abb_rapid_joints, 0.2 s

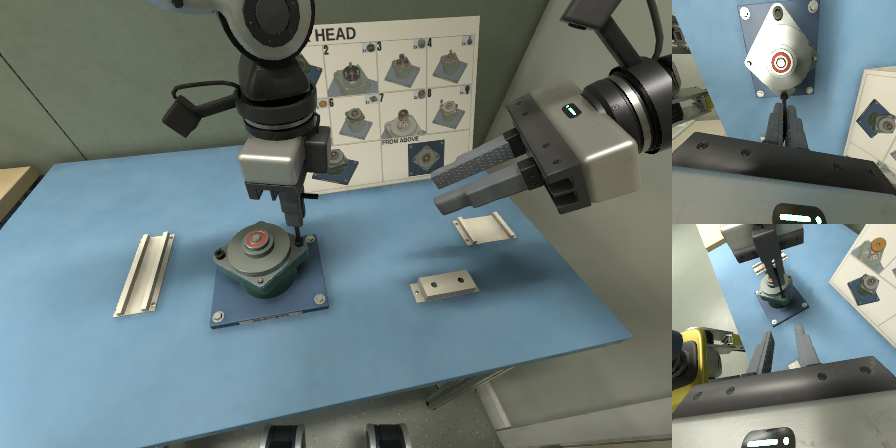R joints 138 73 -126 134 -47 45 143, 329 -117 206, 12 76 -64, 99 -16 0, 30. L joints 140 14 -129 112 134 -59 151, 356 49 143, 0 0 -100, 99 -12 0, 5. Torso joints 380. Base. Camera 118 -1 391, 66 0 -75, -1 -100 0
T_ROB_R: MoveAbsJ [137.9,73.0,-126.5,133.6,-46.7,44.8,143.3], vmax, fine, tool0;
T_ROB_R: g_MoveTo 29.6;
T_ROB_L: MoveAbsJ [140.1,13.9,-128.7,112.3,133.7,-58.5,151.0], vmax, fine, tool0;
T_ROB_L: g_MoveTo 5.3;
Set_torso [380.1];
Set_base [0.0,0.0,0.0];

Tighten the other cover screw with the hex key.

T_ROB_L: MoveAbsJ [136.0,16.9,-124.1,112.5,128.5,-62.3,132.6], vmax, fine, tool0;
T_ROB_L: g_MoveTo 0.0;
Set_base [-0.2,0.0,0.0];
